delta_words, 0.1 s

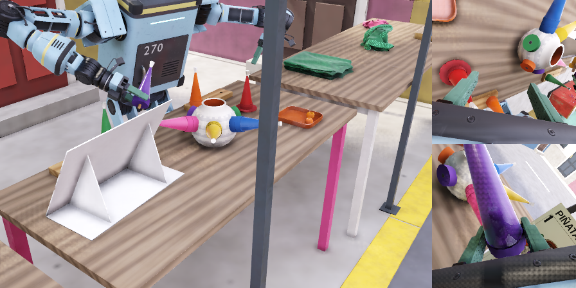R -247 578 1433, 88 47 -10, 29 -68 -67, 56. L 186 567 1790, -43 81 -40, -58 -59 -56, 84. Base. Camera 797, 0 46 89, 100 0 0

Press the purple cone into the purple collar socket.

R right 17 down 10 away 23 tipnear 4 ccw 8 tipleft 2 close 12 L right 0 tipaway 0 B500500500
